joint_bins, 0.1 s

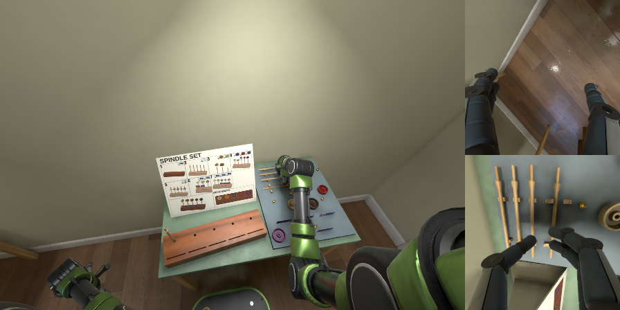R joints 14 6 103 15 -62 155, 590 -326 899, 18 -5 -98, -98 -14 -17, 18, tips 0 -18 145, 12 17 146, -12 17 146. L joints 54 3 75 -6 -92 -14, 322 558 681, 30 29 -91, -71 -57 -42, 126, tips 0 75 145, 12 -74 147, -12 -74 147. Torso joints 654. Base. Head -9 49. Camera 110 -11 1657, 65 -10 -75, -15 -99 0

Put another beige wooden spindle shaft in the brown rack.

127 135 113 123 131 136 37 128 128 128 128 128 128 128 128 128 128 128 128 128 128 128 255 128 128 128 128 128 128 128 128 128 128 128 128 128 128 128
